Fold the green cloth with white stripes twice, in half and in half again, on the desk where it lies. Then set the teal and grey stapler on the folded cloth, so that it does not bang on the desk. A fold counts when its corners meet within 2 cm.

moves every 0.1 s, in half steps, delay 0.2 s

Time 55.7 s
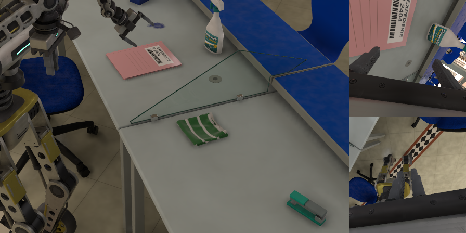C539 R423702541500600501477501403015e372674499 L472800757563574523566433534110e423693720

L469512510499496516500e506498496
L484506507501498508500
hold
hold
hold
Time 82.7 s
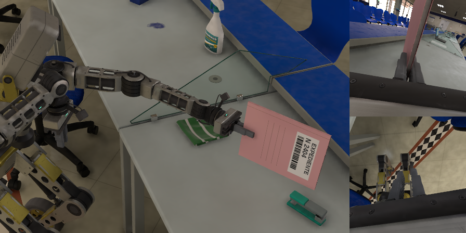C539 R423767541500600501477501403015e372739498 L577792584581499442442497419007e469791651

L504552496500500498500e496518470
L506540500e492514469
L502524498e495512480
hold
L500498500
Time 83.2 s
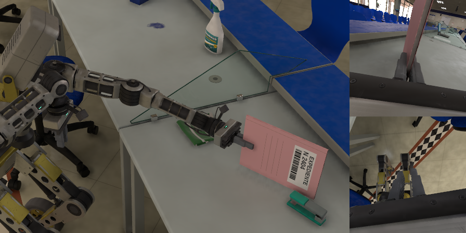C539 R423767541500600501477501403015e372739498 L578804583581499442442500419007e468795645

hold
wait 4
L500496500
hold
hold
hold
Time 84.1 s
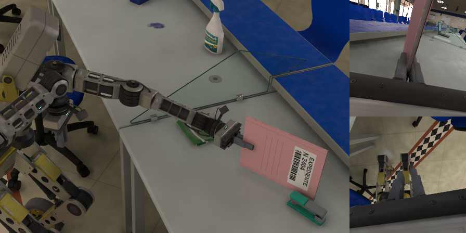C539 R423767541500600501477501403015e372739498 L578804583581500442442500419007e468795645

L504516502496504504500
L504520502494506508500
R500500500 L499506490496504506500
L493498480
L486502473
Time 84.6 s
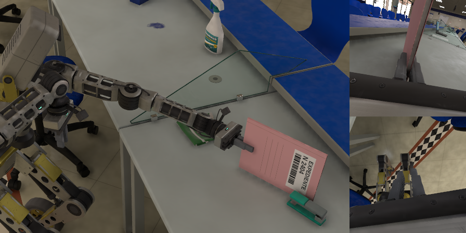C539 R423767541500600501477501403015e372739498 L578806583579502439439495421007e467795639

L479504477
L473498482498504500500
L469496482
L469496484
L469496484
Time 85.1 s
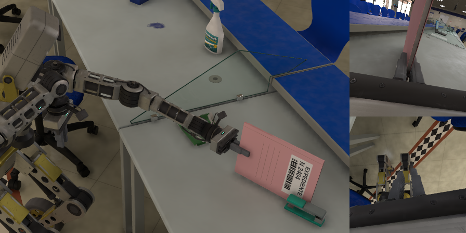C539 R423767541500600501477501403015e372739498 L573807577579503439439495421007e468799648

L471496484
L471496484496502498500e484554501
L471496484e482550495
L475496486
L484494493
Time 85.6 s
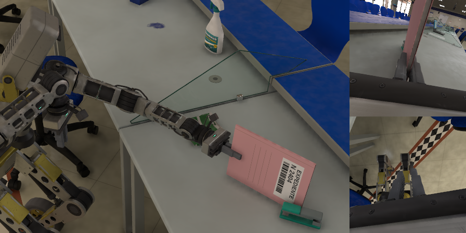C539 R423767541500600501477501403015e372739498 L565807573579502439439494421007e464812650

L494498498
hold
hold
hold
Le495512492
hold
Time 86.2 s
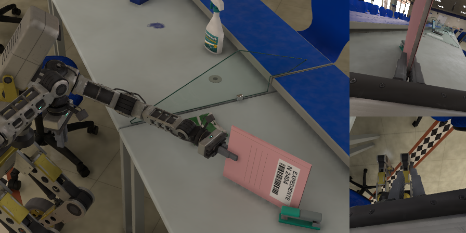C539 R423767541500600501477501403015e372739498 L564807572579502439439494421007e463814650

Le487520479
hold
L500500500500498498500e484522471
Le482524465
Le482522465
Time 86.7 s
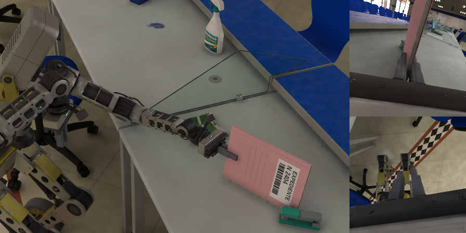C539 R423767541500600501477501403015e372739498 L564807572579502439439495421007e461818645

L500496500498500498500e484514467
L498498500e482512465
Le482510461
Le483508459
Le483502459
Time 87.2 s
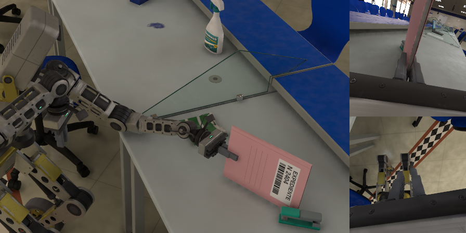C539 R423767541500600501477501403015e372739498 L564807572579502439439495421007e456822635

Le483498457
Le483494457
Le485490457
Le487484459
Le486482461
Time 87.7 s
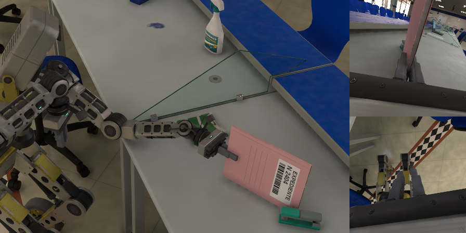C539 R423767541500600501477501403015e372739498 L564807572579502439439495421007e452821624

Le488478461
Le490474463
Le490472465
L500498500e492468469
Le494466472
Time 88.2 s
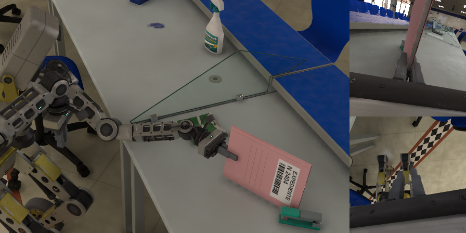C539 R423767541500600501477501403015e372739498 L564806572579502439439495421007e449814614

Le496464476
Le495462478
Le497466484
L498498498
hold
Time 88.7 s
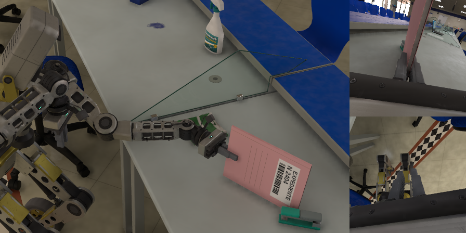C539 R423767541500600501477501403015e372739498 L564807572579502439439495421007e448805608

hold
hold
L507470510e508496506
L511442517500500498500e515496513
L509416515502500496500e515498517
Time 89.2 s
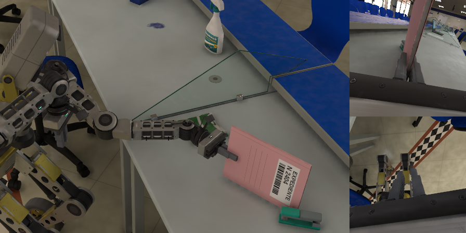C539 R423767541500600501477501403015e372739498 L564805573579502439439495421007e448804608

L502412498502498494500e515504517
L502416474499494492500e515504517
L505432456497492490500e517500521
L507456450497492490500e517494521
L507474456497492492500e519492521
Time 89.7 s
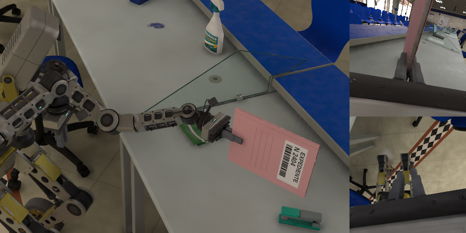C539 R423767541500600501477501403015e372739498 L566784569582499442442498419007e452804613

L507482456497492492500e524488530
L513482477497492492500e517476519
L516486497496494494500e503462492
L507492490496496496500e490456471
L492500469e486464471
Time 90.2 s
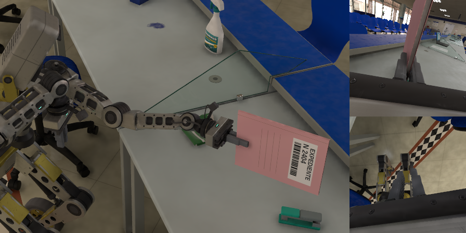C539 R423767541500600501477501403015e372739498 L569779562585493449448500414007e456797616

L490500467500498498500
L497496480
L501494490498498498500
hold
hold
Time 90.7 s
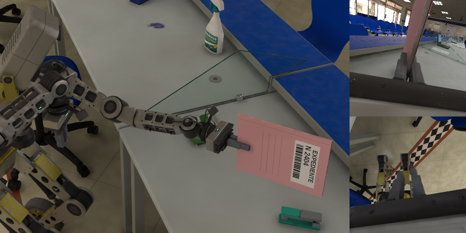C539 R423767541500600501477501403015e372739498 L569779556586492450450500413007e456790614

L498498500500500498500
hold
hold
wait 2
Le491492487
hold
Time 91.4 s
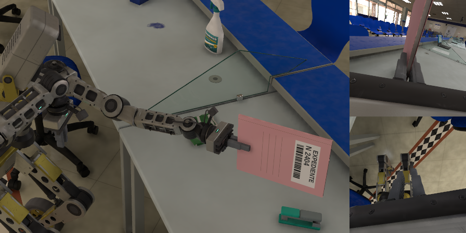C539 R423767541500600501477501403015e372739498 L569779556587491451450500413007e456789615

hold
hold
Le495492492
L492488494498498496500
L479476479495494492500
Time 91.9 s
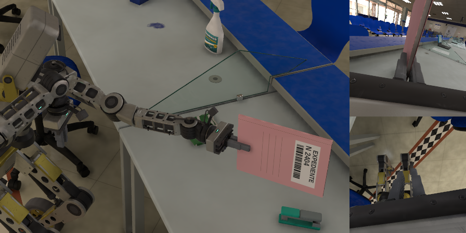C539 R423767541500600501477501403015e372739498 L569779556587491451451500413007e456787613

L468472468495492488500
L461470457495492488500
L462478462497492492500
L474498470500494500500e483508481
L483510479504496506500e489504487
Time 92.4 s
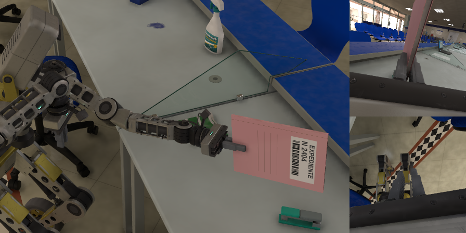C539 R423767541500600501477501403015e372739498 L562773548589484457456501410007e450791607

L487516483505498508500e493506492
L483522477507500508500e494510496
L480530471509498511500e496506498
L482542475509496513500e496504496
L483554481505498510500e494520496
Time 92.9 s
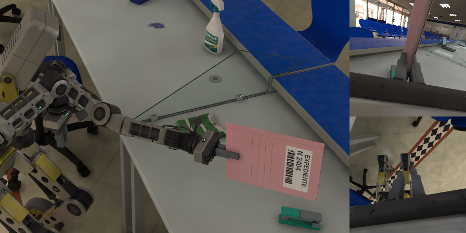C539 R423767541500600501477501403015e372739498 L557777541591493459459502409007e449791605

L489562489504500504500e496534500
L494566498e499542508
L496564504502500498500e501542510
L496560504e501536508
L498550504e502526506
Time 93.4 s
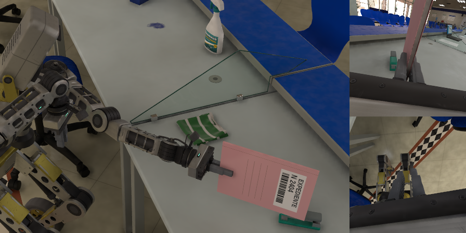C539 R423767541500600501477501403015e372739498 L554793538592501460460504408007e448799606

L498540502e504516504
L500526502e504506506
L500512502e504504504
hold
hold
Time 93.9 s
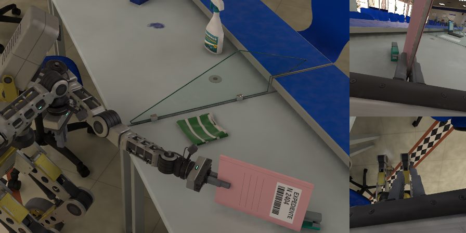C539 R423767541500600501477501403015e372739498 L554805539592502460460505408007e449802607

hold
L498498500
hold
L496498500
hold
hold
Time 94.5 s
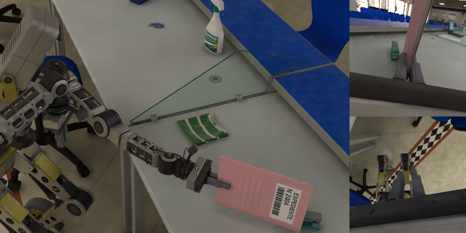C539 R423767541500600501477501403015e372739498 L554805538592502460460505408007e448802607

hold
R500502500
R500508500e500508502 L500496502e498510498
R500518500e500518502 Le496520496
R498526500e500528502 L498496500e494526494
R500530500e500532502 Le494530494
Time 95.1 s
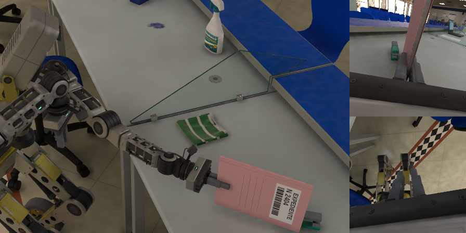C539 R423768541500600501477501403015e372741498 L554805539592502460460505408007e448804607

R500534500e500536502 Le494530494
R500534500e500534502 Le496528494
R498530500e500530502 L500498502e498524496
R500522500e500524502 L500498502e500518498
R500512500e502514500 Le500514496
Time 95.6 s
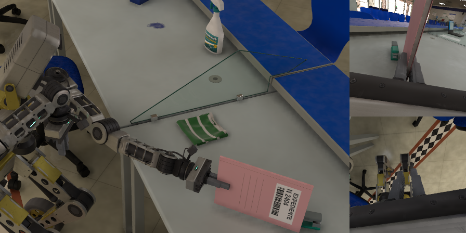C539 R423777541500600501477501403015e372750498 L553805538592502460460505408007e447811605

hold
hold
hold
R500502500
hold
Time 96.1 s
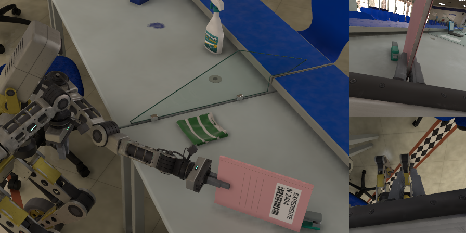C539 R423779541500600501477501403015e372751499 L554805538592502460460505408007e447812605

L502500502
L512506505500500498500
L521508511
L523506515
L521504519e525456516
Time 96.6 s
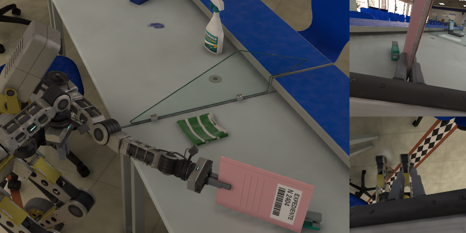C539 R423779541500600501477501403015e372751498 L556806539592502460460505408007e450809607

L521502523500498500500e515470515
L518498529500492500500e507498508
L512500531498484498500e498524502
L508494533498480496500e494526500
L504498534500480498500e494528494
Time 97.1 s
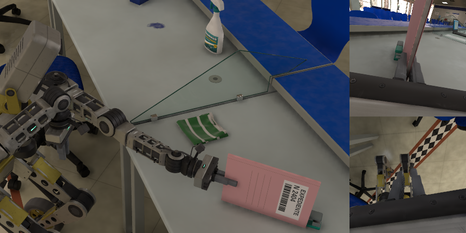C539 R423779541500600501477501403015e372752499 L561807546594502466466505406007e453804610

L502498526500484498500e496520498
L501498516500490498500
hold
hold
hold
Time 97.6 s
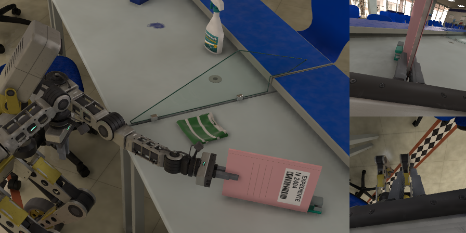C539 R423779541500600501477501403015e372752498 L562807551597502477477506403007e452806609

hold
hold
L500498502
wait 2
L499500516500488498500
L498498530500476498500
L496496534500474498500
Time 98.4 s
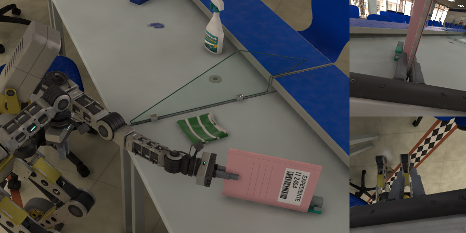C539 R423779541500600501477501403015e372752499 L562807551597502478477506403007e452807609

L494496530498478498500
L497500520
L499498508500496498500
hold
hold
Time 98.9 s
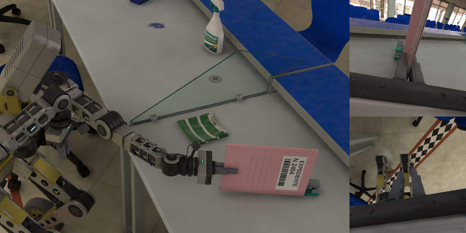C539 R423779541500600501477501403015e372752498 L561807559600502496495505400007e451805608

L500498504500496498500e502474500
L501498512500494498500e504462498
L501496520500490498500e500490502
L500496526500488498500e500526500
L500502528500486500500e500526504
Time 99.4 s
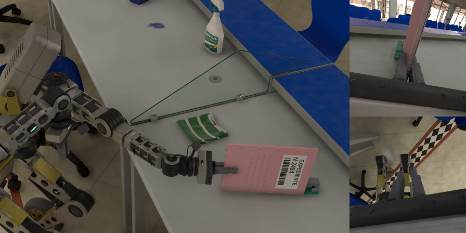C539 R423779541500600501477501403015e372752499 L561807560600502498498505400007e452800608

L500500528500486498500e500506504
L498498528500486498500e502502504
L498498528500486498500e498510504
L498496528500486498500e502494504
L498502526500488498500e502482498
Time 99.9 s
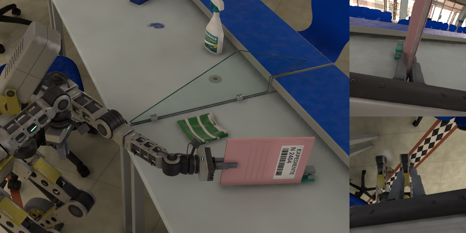C539 R423779541500600501477501403015e372751499 L561807568599502511511505401007e452804608

L498496526500488498500e502498502
L496496528500486498500e500520504
Re500500500 L494502524502488498500e500524502
L497498516502492498500
L497492508
